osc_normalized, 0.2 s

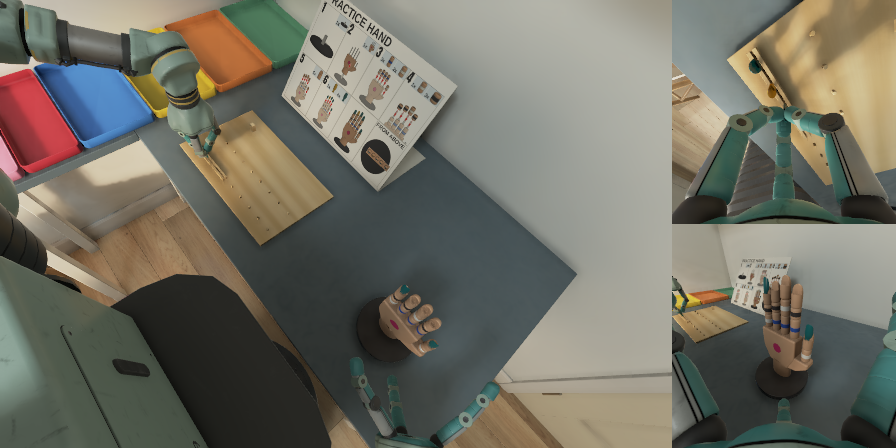R 357 -145 164, 76 64 0, 56 -66 -50, 142, tips 0 -109 127, 96 55 129, -96 55 129. L 351 506 51, 0 1 -100, 100 -1 0, 0, tips 0 9 146, 7 -4 146, -6 -4 146. Base. Camera 199 -54 690, 38 29 -88, 75 -65 11

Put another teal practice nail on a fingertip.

[0.000, 0.000, 0.000, 0.000, 0.000, 0.000, -1.00, 0.000, 0.000, 0.000, 0.000, 0.000, 0.000, 0.000, 0.000, 0.000, -0.001, -0.004, 0.094, 0.000, 0.000, 0.000, 1.00, 0.000, 0.000, 0.000, 0.000, 0.000, 0.000, 0.000, 0.000, 0.000, 0.000, 0.000, 0.000]
